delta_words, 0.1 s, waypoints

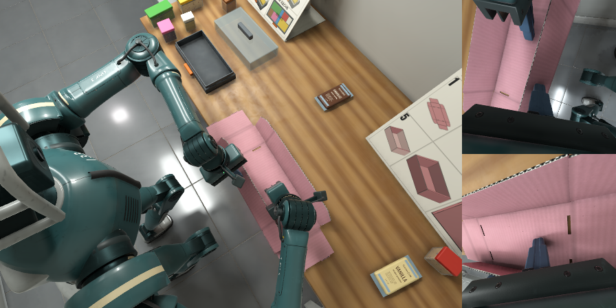R 93 763 153, -9 93 36, 51 35 -79, 0. L -18 727 214, 37 93 -2, -80 31 -52, 0. Base. Camera 1579, -5 93 36, 100 5 0

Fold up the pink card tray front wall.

R left 1 down 11 near 1 tipnear 1 open 1 L right 14 down 9 away 7 tipnear 1 tipleft 1 B500500500
